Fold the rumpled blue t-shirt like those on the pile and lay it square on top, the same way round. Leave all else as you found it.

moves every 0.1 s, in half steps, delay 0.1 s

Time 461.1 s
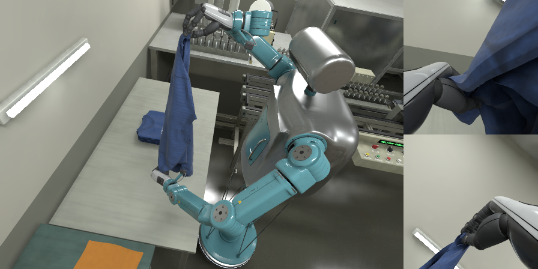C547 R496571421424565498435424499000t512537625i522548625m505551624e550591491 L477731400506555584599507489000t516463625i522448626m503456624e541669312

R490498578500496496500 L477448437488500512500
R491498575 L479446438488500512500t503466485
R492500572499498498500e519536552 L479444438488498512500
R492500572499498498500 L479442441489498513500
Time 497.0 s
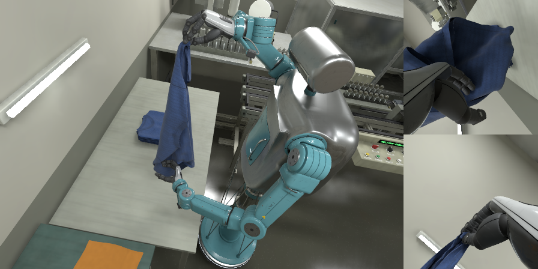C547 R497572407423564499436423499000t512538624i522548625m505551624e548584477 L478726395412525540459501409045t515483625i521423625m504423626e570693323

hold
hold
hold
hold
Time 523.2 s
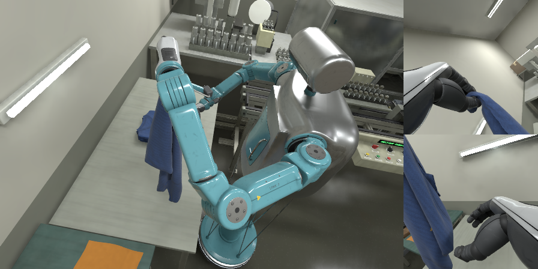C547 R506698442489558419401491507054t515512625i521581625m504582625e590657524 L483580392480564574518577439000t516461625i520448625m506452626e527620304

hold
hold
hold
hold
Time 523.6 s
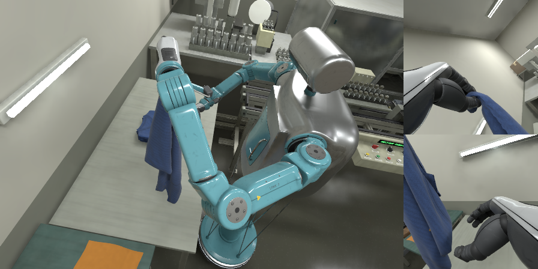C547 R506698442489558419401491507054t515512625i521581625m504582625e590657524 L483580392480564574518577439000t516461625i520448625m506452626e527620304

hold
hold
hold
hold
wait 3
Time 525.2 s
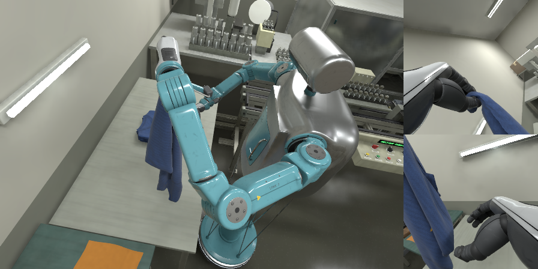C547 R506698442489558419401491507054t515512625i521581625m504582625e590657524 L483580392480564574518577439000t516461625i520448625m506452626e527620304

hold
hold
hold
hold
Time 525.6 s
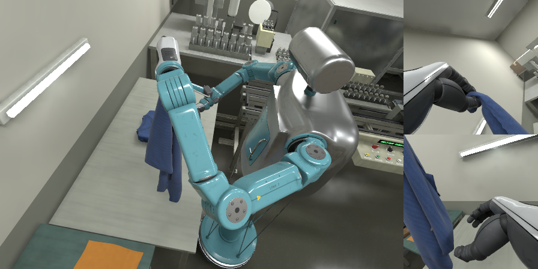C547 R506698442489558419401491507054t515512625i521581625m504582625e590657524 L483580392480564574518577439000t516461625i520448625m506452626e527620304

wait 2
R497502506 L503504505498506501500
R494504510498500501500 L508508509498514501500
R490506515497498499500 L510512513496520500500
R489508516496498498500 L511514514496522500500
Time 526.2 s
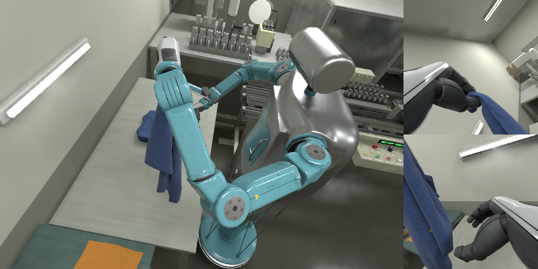C547 R506699443490557418401492507054t515512625i521581625m504582625e588655525 L484582394486565575512576436000t516461625i520448625m506452626e526621307

R488508519497498499500 L512516516496524500500
R488508519497498499500 L512516516496524500500
R488508519497498499500 L515516517497524502500
R487508522497498499500 L515516517497524502500
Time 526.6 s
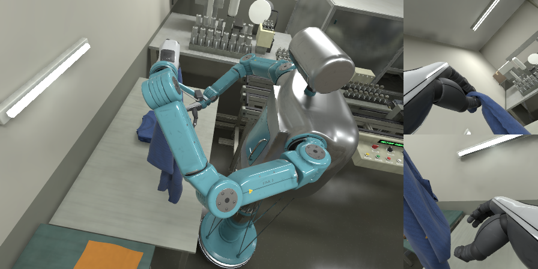C547 R503700447491555417400492506054t515512625i521581625m504582625e583648526 L487586397498567574500574433000t516461625i520449625m506452626e523622313

R486508520497498499500 L513516518496524500500
R486508520497498499500 L510516517496524500500
R488508519497498499500 L513516518496524500500
R490508518497496499500 L515516517496524500500
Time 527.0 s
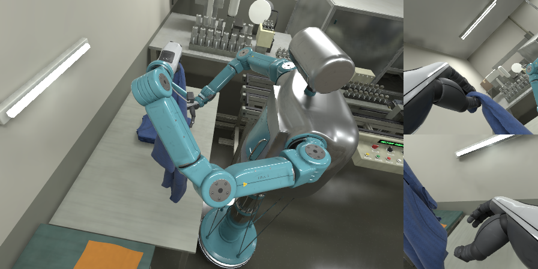C547 R500702451492553415400493504054t515512625i521581625m504582625e577641525 L490589401510569571487572432000t516461625i520449625m506452626e520623320

R490508518497496499500 L515516517496524500500e493492527
R488508519497498499500 L513516518496524500500
R488508519497498499500 L513516518496524500500
R488508519497498499500 L513516518496524500500
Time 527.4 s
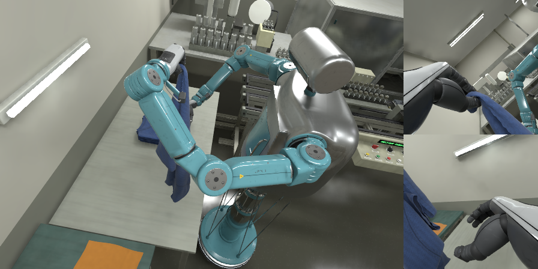C547 R498704455495551414400493502054t515512625i521581625m504582625e573638524 L494593404522571566475570433000t516461625i520449625m506452626e519621327

R488508519497498499500 L513516518496524500500
R488508519496498498500 L513516518497524502500
R488508519497498499500 L513516518497524502500
R490508518497498499500 L513516518496524500500
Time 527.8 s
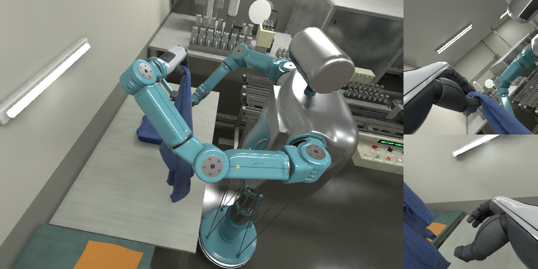C547 R495705459496549413400494501054t515512625i521581625m504582625e570638522 L497597408533573560463568437000t516461625i520449625m506452626e518619335

R491506517497498499500 L513516518496522500500
R490506515497498499500 L512514516497518499500
R491504512497498499500 L509510511498514501500
R495504508 L506506506498512501500
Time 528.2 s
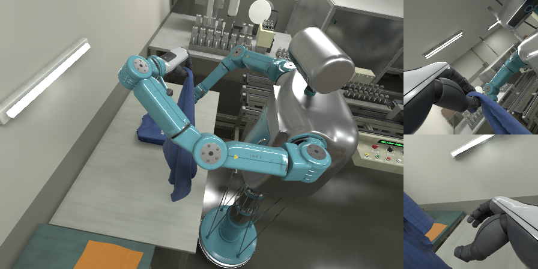C547 R493707462498547412400495499054t515512625i521581625m504582625e567638520 L500600411541574553454567442000t516461625i520449625m506452626e517618343

R498502504 L504502502
hold
L500500500
hold
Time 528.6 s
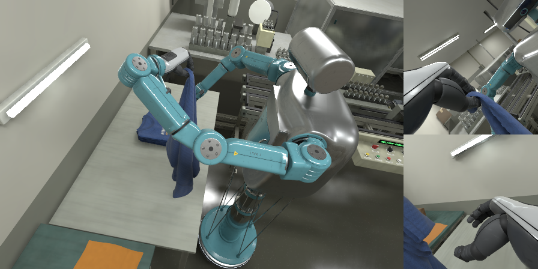C547 R493707463498547412400495499054t515512625i521581625m504582625e567638520 L500600411542575551452567443000t516461625i520449625m506452626e518617344

hold
hold
hold
hold
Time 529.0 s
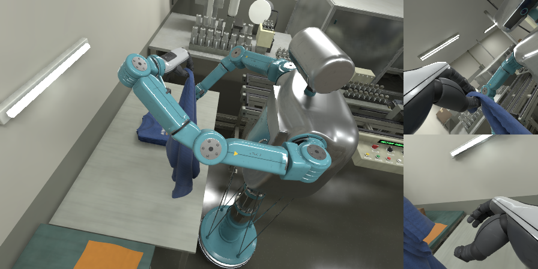C547 R493707463498547412400495499054t515512625i521581625m504582625e567638520 L500600411542575551452567442000t516461625i520449625m506452626e518617344

hold
hold
hold
hold
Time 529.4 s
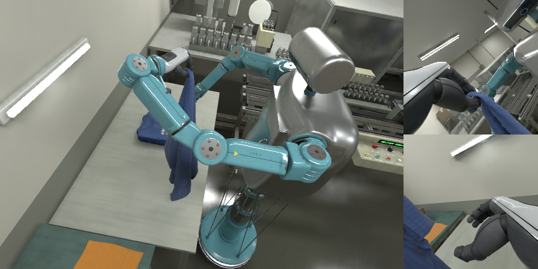C547 R493707463498547412400495499054t515512625i521581625m504582625e567638520 L500600411542575551452567442000t516461625i520449625m506452626e518617344

hold
hold
hold
hold
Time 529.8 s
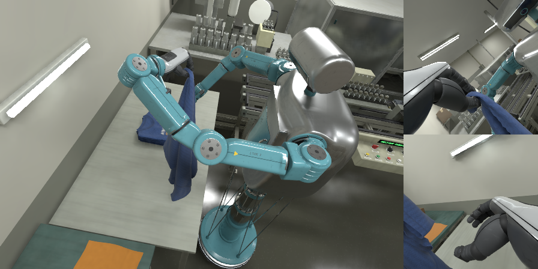C547 R493707463498547412400495499054t515512625i521581625m504582625e567638520 L500600411542575551452567442000t516461625i520449625m506452626e518617344

hold
hold
hold
hold
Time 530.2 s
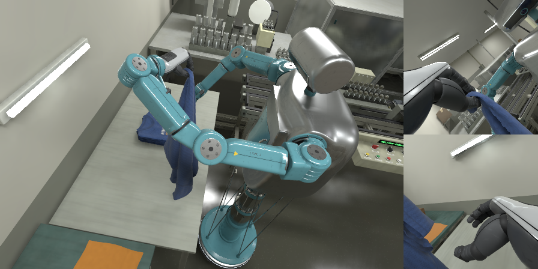C547 R493707463498547412400495499054t515512625i521581625m504582625e567638520 L500600411542575551452567442000t516461625i520449625m506452626e518617344

hold
hold
hold
hold
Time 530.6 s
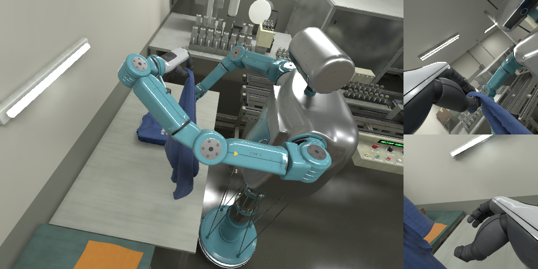C547 R493707463498547412400495499054t515512625i521581625m504582625e567638520 L500600411542575551452567442000t516461625i520449625m506452626e518617344

hold
hold
hold
hold
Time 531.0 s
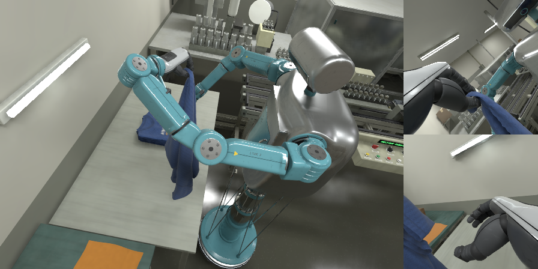C547 R493707463498547412400495499054t515512625i521581625m504582625e567638520 L500600411542575551452567442000t516461625i520449625m506452626e518617344

hold
hold
hold
hold
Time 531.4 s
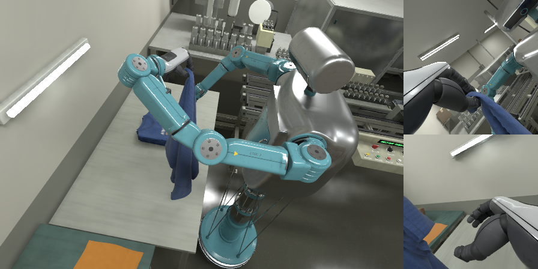C547 R493707463498547412400495499054t515512625i521581625m504582625e567638520 L500600411542575551452567442000t516461625i520449625m506452626e518617344

hold
hold
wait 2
Re509512504
Re517522506
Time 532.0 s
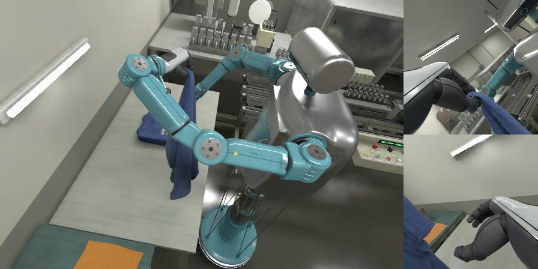C547 R493707463498547412400495499054t515512625i521581625m504582625e568639520 L500600411542575551452567442000t516461625i520449625m506452626e518617344

Re523526507
Re523526507
Re522528506
Re521526504
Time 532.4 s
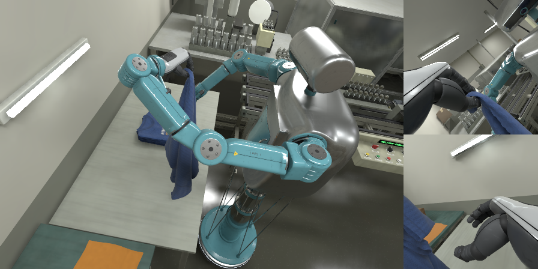C547 R493707463498547412400495499054t515512625i521581625m504582625e572645521 L500600411542575551452567442000t516461625i520449625m506452626e518617344

Re520526502
R500500493498504501500t500505500i500495500m500495500
R506498478497514499500
R511496459497522499500i500495500m500495500
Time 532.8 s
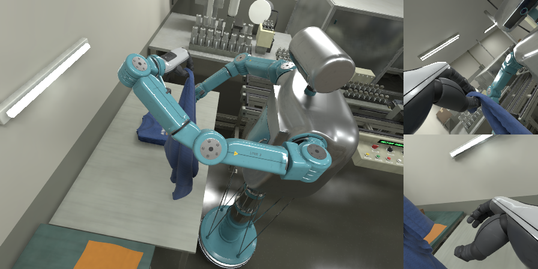C547 R493707461495546411400495503048t515515625i521578625m504578626e577649522 L500600411542575551452567442000t516461625i520449625m506452626e518617344

R516494444496530498500i500499500m500499500
R518494436496534498500t501510498i500494499m500497499
R520494435496536498500t500501500i500499500m500499500
R517494439495534499500m500499500
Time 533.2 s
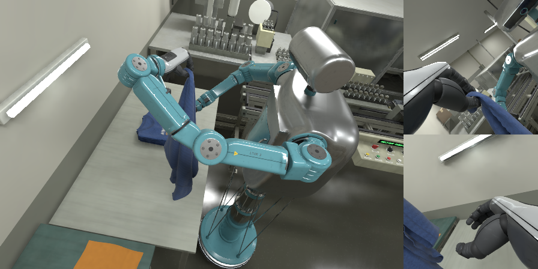C547 R496705448475544414404497526038t516522624i521573625m504575625e590665519 L500600411542575551452567442000t516461625i520449625m506452626e518617344

R515496447495534499500e567606425
R511496456496530498500t500499500e553586424
R507496465497524499500e537564434
R505498476497516499500
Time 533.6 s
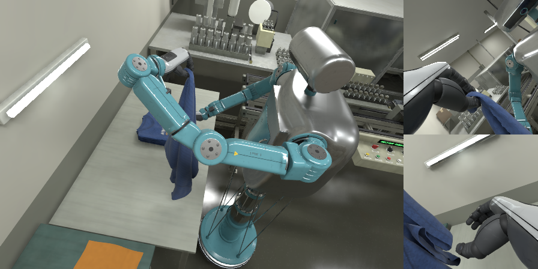C547 R498704439458543420411499546042t515519624i521575625m504575625e601683505 L500600411542575551452567442000t516461625i520449625m506452626e518617344

hold
R501500497500502500500
hold
hold
hold
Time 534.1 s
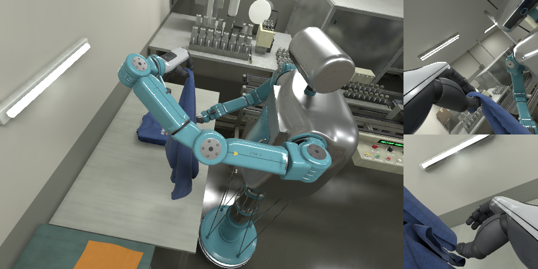C547 R498704437456542421413500549042t515519624i521575625m504575625e602685502 L500600411542575551452567442000t516461625i520449625m506452626e518617344

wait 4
R500500488500506500500
R500500477500510500500
R499500468500514500500
R497500464500516500500
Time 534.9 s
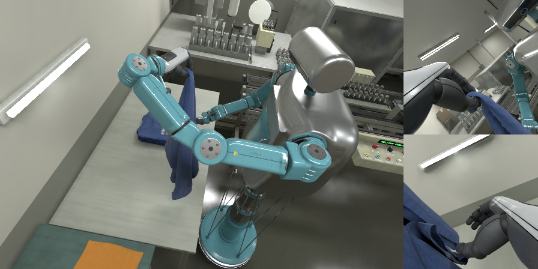C547 R498704434452542423415500553042t515519624i521575625m504575625e604690495 L500600411542575551452567442000t516461625i520449625m506452626e518617344

R497500464500518500500
R496500470500520500500
R497502476500518500500
R494502482500514500500
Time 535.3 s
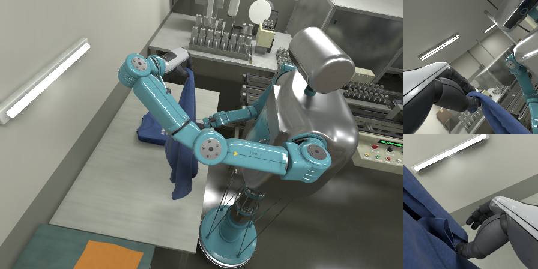C547 R497704428442542430423500564042t515519624i521575625m504575625e607696479 L500600411542575551452567442000t516461625i520449625m506452626e518617344

R486502488500508500500
R481502491
R479502496
R485500498
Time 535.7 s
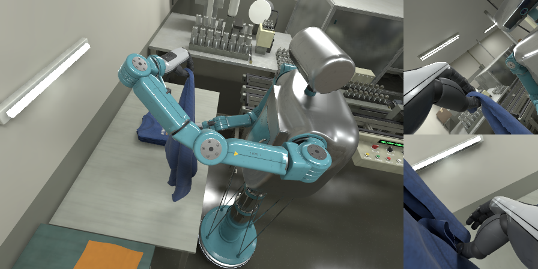C547 R494705425439542433426500567042t515519624i521575625m504575625e605697474 L500600411542575551452567442000t516460625i520449625m506452626e518617344

R492500498
R497500499
hold
hold
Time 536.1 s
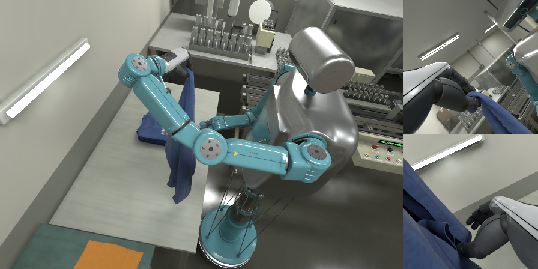C547 R492705425439542433426500567042t515519624i521575625m504575625e604697474 L500600411542575551452567442000t516461625i520449625m506452626e518617344

hold
hold
hold
hold
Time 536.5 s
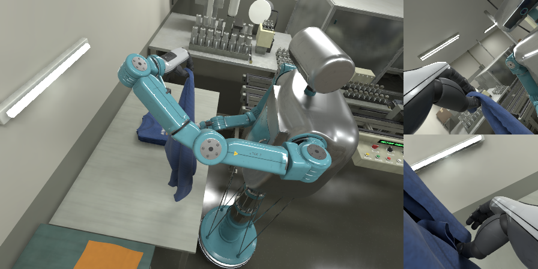C547 R492705425439542433426500567042t515519624i521575625m504575625e604697474 L500600411542575551452567442000t516461625i520449625m506452626e518617344

hold
hold
hold
hold
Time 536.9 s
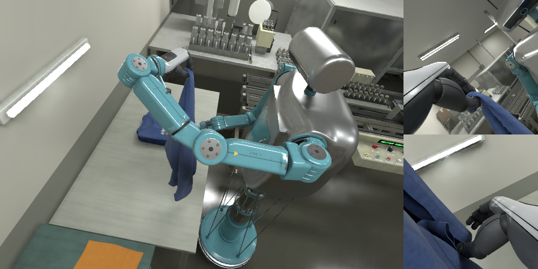C547 R492705425439542433426500567042t515519624i521575625m504575625e604697474 L500600411542575551452567442000t516461625i520449625m506452626e518617344

hold
hold
hold
hold
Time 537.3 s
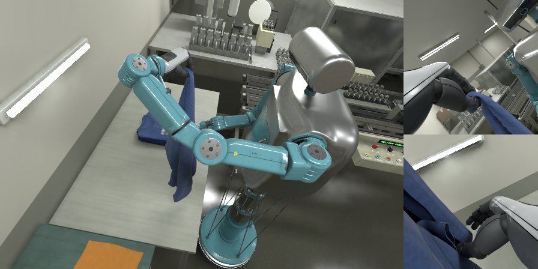C547 R492705425439542433426500567042t515519624i521575625m504575625e604697474 L500600411542575551452567442000t516461625i520449625m506452626e518617344

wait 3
R498500497t500505500i500496500m500495500
R497500495
Rt500505500i500496500m500495500
R499500498t500504500i500496500m500495500
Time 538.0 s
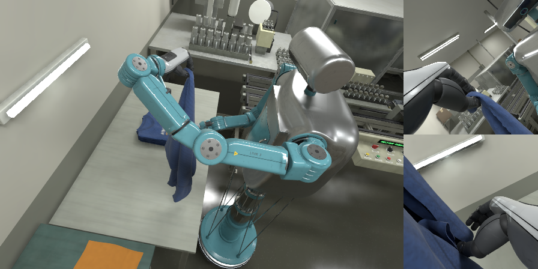C547 R492705425439542433426500567034t515523624i521572625m504571625e603697473 L500600411542575551452567442000t516461625i520449625m506452626e518617344

Rt500504500i500496500m500495500
Rt500504500i500496500m500495500
Rt500504500i500496500m500495500
Rt500504500i500496500m500495500
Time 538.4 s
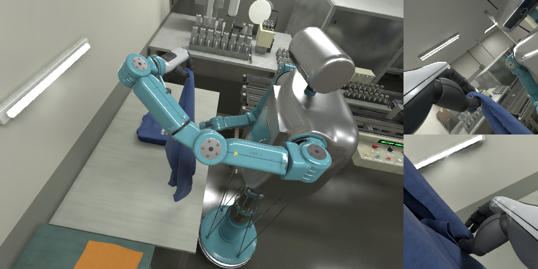C547 R492705424439542433426500567024t515527624i521567625m504565625e603697473 L500600411542575551452567442000t516461625i520449625m506452626e518617344

Rt500504500i500496500m500495500
Rt500504500i500496500m500495500
Rt500504500i500496500m500495500
Rt500504500i500495500m500495500
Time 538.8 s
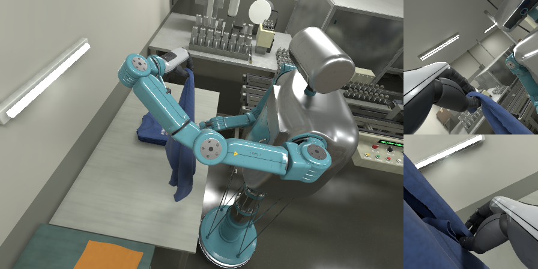C547 R492705424439542433426500567014t516532624i521562625m504559625e603697473 L500600411542575551452567442000t516461625i520449625m506452626e518617344

Rt500505500i500495500m500495500
Rt499505500i500495500m500495500
Rt499505500i500495500m500494500
Rt500505500i500495500m500494500
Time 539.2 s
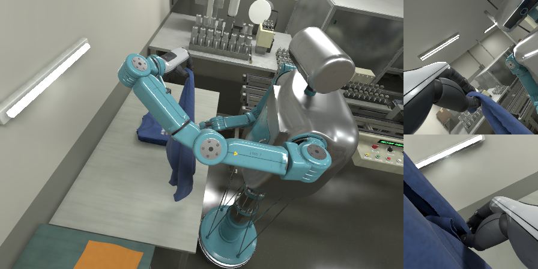C547 R492705424439542433426500567004t515536625i521557626m504554626e603697473 L500600411542575551452567442000t516461625i520449625m506452626e518617344

Rt500507499i500494499m500493499
Rt500503499i500493499
Ri500493499m500496499
Ri500493498m500497498
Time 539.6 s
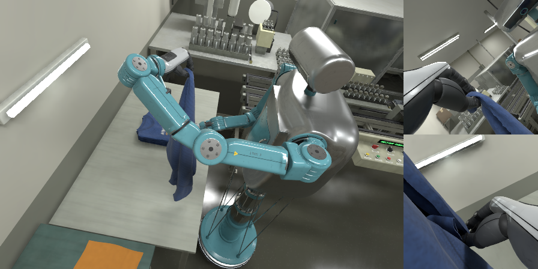C547 R492705424439542433426500567002t515535626i522553626m504550627e603697473 L500600411542575551452567442000t516461625i520449625m506452626e518617344

Rt501517495i499492497m501494497
Rt503528490i498488494m501490495
Rt504537484i497483491m501487493
Rt504537484
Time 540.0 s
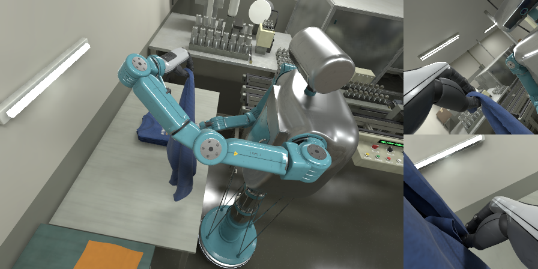C547 R492705424439542433426500567000t514534626i521549625m504550627e603697473 L500600411542575551452567442000t516461625i520449625m506452626e518617344

hold
hold
hold
hold
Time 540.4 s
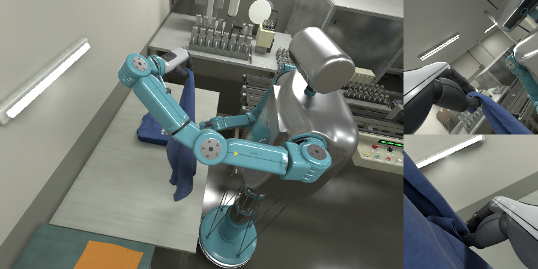C547 R492705424439542433426500567000t515535626i522551626m506550627e603697473 L500600411542575551452567442000t516461625i520449625m506452626e518617344

hold
hold
hold
hold
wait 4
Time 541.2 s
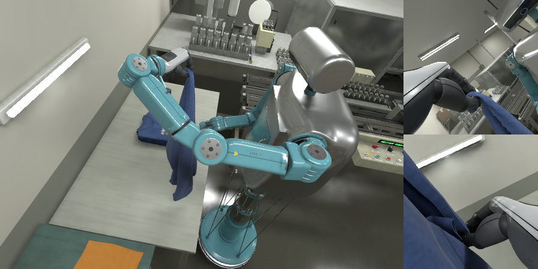C547 R492705424439542433426500567000t515535626i522551626m506550627e603697473 L500600411542575551452567442000t516461625i520449625m506452626e518617344

hold
R503486512504498500500 L499492487497494499500
R506470522512494497500e484486551 L500486472494486501500
R509454532519488496500 L501482458491478501500
R511446538521486497500 L500480449491474501500
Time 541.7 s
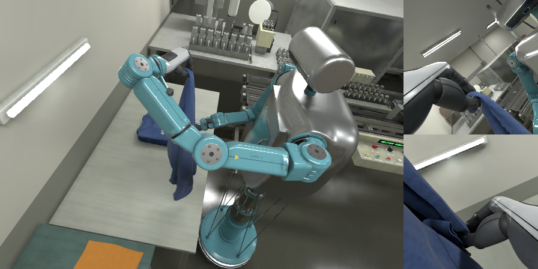C547 R493699429442548434423496564000t515535626i522551626m506550627e600694482 L500598406537577552458564436000t516460625i520449625m506452626e518618337

R513442541523486496500 L499482447491472501500
R513442541523486496500 L499486447491472501500e511496428
R514440538522486494500 L499492447490474499500
R512438540520486495500 L499496447490476499500
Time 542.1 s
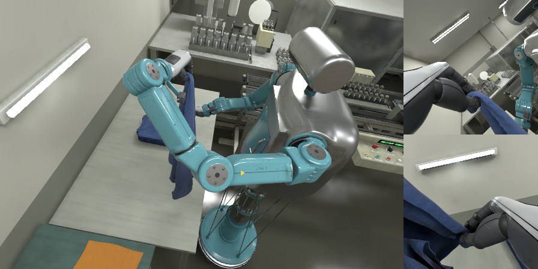C547 R496688437451561438417489555000t516535626i522551626m506550627e594687497 L499595395526581553472559424000t516460625i520449625m506452626e520618322

R513438541520488495500 L497498448491478501500
R514438543519488496500e476442561 L497500448491478501500
R513436541519488496500e477438560 L497500448491478501500
R512436540519488496500 L496502451491478501500
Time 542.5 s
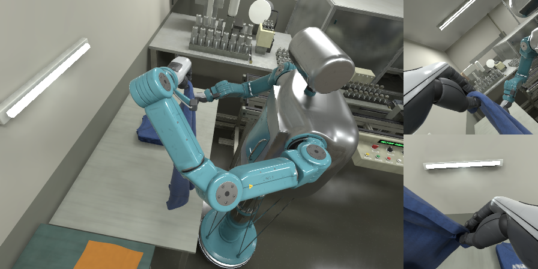C547 R499675446458571443412484545000t516535626i522551626m506550627e589675510 L498596384517584551485554417000t516460625i520449625m506452626e524618310

R511436535519488496500 L497504455493478500500
R512434532519488496500 L497504460493478500500
R512432528519490496500 L496506463491478501500
R513432525519490496500 L496510465491478501500
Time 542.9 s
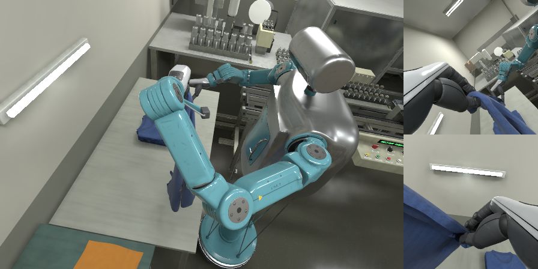C547 R502661454464579451409481536000t516535626i522551626m506550627e584664518 L497597375508587549499549413000t516460625i520449625m506452626e529618301

R512428523517490497500 L497514467491480501500
R511428522517490497500 L496518470493480500500
R509428520516488495500 L498520473493480500500
R510426517518488494500 L499520475491480501500
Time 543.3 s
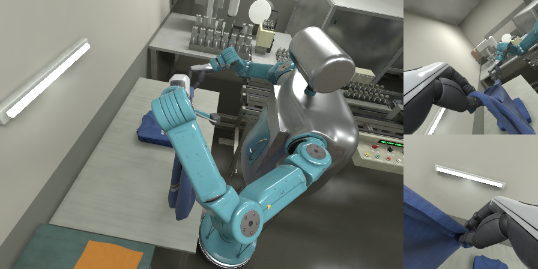C547 R505646459470586458406480526000t516535626i522551626m506550627e578652521 L496601368501590544512544411000t516460625i520449625m506452626e534620294

R510426513519490496500 L498516478491480501500
R511426510517490497500 L498516478491478501500
R510426508519488496500 L499514479491476501500
R510426506520488495500 L500512484491476501500
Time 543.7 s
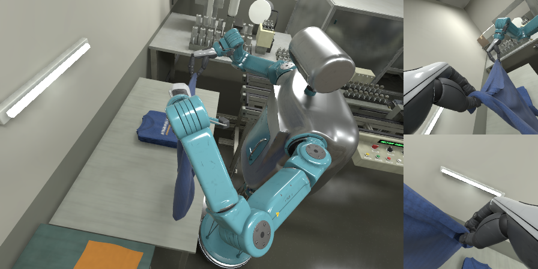C547 R507631461476592468403480516000t516535626i522551626m506550627e569641521 L495604363493592538527538412000t516460625i520449625m506452626e539620289

R509426504520488495500e464428491 L501510486491478501500
R509426504519488496500e480418498 L501510486493478500500e524490479
R509430504517488497500e494414501 L500510488493478500500e519490484
R508438502517490497500e501422502 L501508490494480501500e517494485
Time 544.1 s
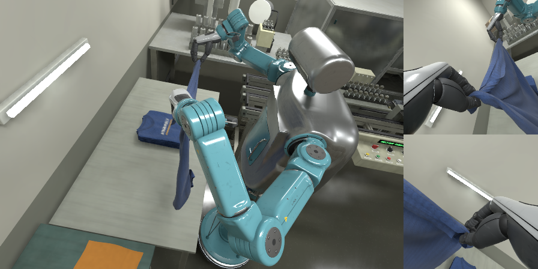C547 R509615462481596479402481504000t516535626i522551626m506550627e564624520 L495607360488594531541533415000t516460625i520448625m506452626e543618285

R505452501513492499500e502438499 L500506493494484501500
R504466500509494499500e500458496 L500502496496488500500
R502482499e497482495 L499502498
R500494500e499496498
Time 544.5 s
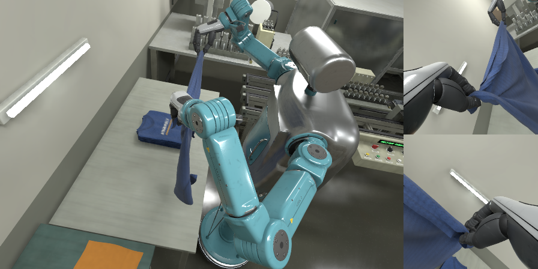C547 R510608463483597486402482499000t517535626i522551626m506550627e564615519 L495608359484595527548531418000t516460625i520448625m506452626e545618283

Re500500500
hold
hold
hold
